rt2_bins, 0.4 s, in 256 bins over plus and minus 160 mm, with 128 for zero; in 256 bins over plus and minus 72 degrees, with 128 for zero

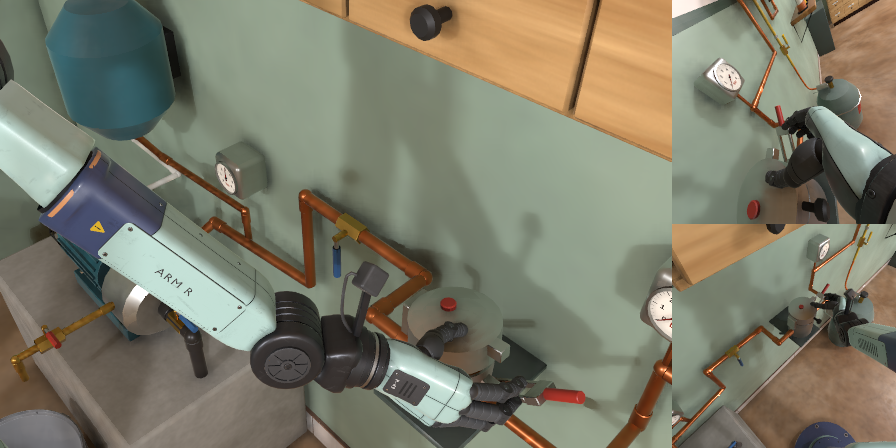R 148 -598 962, 65 -66 -38, -75 -64 -17, 73, tips 15 4 125, 21 92 126, 4 92 125, -12 92 122, -27 94 107. Camera -339 -462 1572, 76 5 -65, 4 -100 -2

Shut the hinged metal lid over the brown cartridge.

0 126 126 120 130 126 128 60 128 126 128 128 128 128 128 128 128 128 128 128 128 128 128
